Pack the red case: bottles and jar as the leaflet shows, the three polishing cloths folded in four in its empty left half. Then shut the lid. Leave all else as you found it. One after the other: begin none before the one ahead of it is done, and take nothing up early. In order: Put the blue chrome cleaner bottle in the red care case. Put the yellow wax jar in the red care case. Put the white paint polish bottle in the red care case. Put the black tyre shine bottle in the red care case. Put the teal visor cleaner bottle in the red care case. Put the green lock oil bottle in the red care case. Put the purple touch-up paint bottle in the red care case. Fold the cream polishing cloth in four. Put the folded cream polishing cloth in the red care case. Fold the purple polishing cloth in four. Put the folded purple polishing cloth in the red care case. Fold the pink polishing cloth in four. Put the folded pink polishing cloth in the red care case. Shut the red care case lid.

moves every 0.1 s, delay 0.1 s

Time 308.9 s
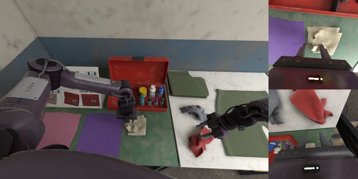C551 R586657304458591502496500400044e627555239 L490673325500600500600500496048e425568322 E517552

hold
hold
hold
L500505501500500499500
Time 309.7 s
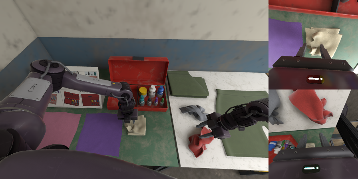C551 R586657304458591502496500400044e627555239 L491678327503600500600497496048e426570322 E517552

L502514502
L500511501
L499509499
L499506499
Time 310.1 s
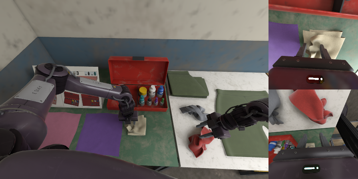C551 R586657304458591502496500400044e627555238 L492684328505600500600495496048e427573321 E517552

L499504499
L499504500
L499503500
L499503499
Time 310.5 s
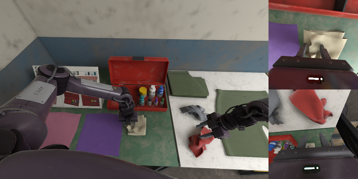C551 R586657304458591502496500400044e627555239 L492687328505600500600495496048e428574321 E517552

hold
hold
L499502499500500500493
L499502499500500500490
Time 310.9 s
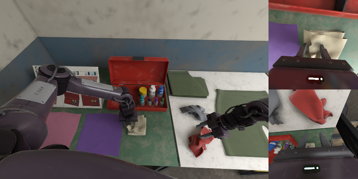C551 R586657304458591502496500400044e627555239 L492687328504600500600496496048e428574321 E517552

L499502499500500500490
L499502499500500500490
hold
L498502499500500500492
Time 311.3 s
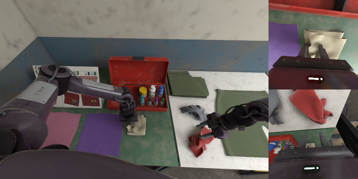C551 R586657304458591502496500400044e627555239 L493687328504600500600496496038e429574321 E517552

hold
L497502499500499500492
hold
L498502499500500500490
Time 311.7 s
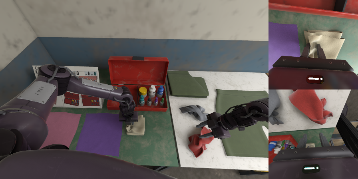C551 R586657304458591502496500400044e627555239 L492687328504600500600496497025e429574321 E517552

hold
L499503499500500500491
hold
L499503498499500500494
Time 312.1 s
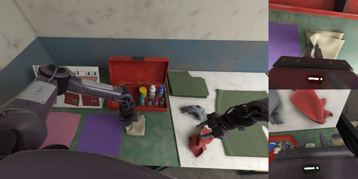C551 R586657304458591502496500400044e627555239 L492687328504600500600496497013e429574321 E517552

L500503498499500500494
L500504499500500500494
hold
hold
hold
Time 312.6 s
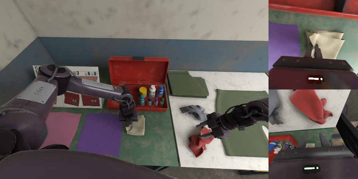C551 R586657304458591502496500400044e627555239 L492686328504600500600496497011e429574322 E517552

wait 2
L499499498
L499493498
L500486499499500501495
L500480499
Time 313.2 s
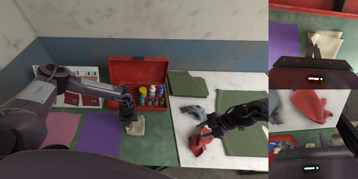C551 R586657304458591502496500400044e627555239 L492685328504600500600496497005e428574321 E517552

L501479499500500501500
L500480499500500502500
L500480500500500502490
L500480500
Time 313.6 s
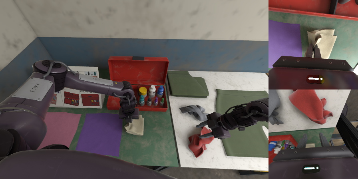C551 R586657304458591502496500400044e627555239 L493677328502600500600498497005e427570322 E517552

L500484500500500501500
L499489499
L500494499
hold
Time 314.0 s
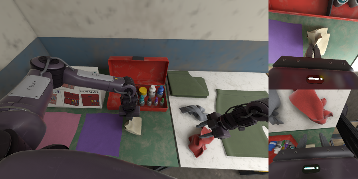C551 R586657304458591502496500400044e627555238 L493670328500600499600500497004e427567323 E517552

hold
hold
L499498499
L499493499
L499486500
